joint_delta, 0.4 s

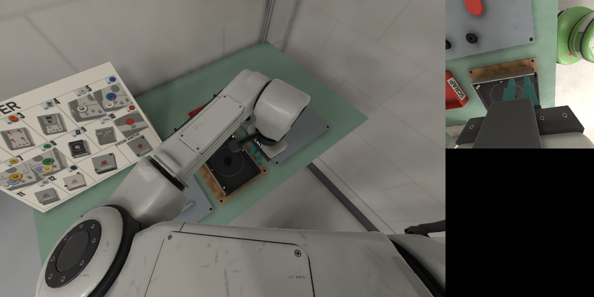R joints -60 72 106 132 -66 -91 16, 596 -43 85, 1 0 -100, -100 1 -1, 18. Torso joints 511. Base. Head -34 64. Camera 493 160 542, 36 -25 -90, -57 -82 0

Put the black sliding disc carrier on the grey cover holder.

R367540546552504536572500 B500500500
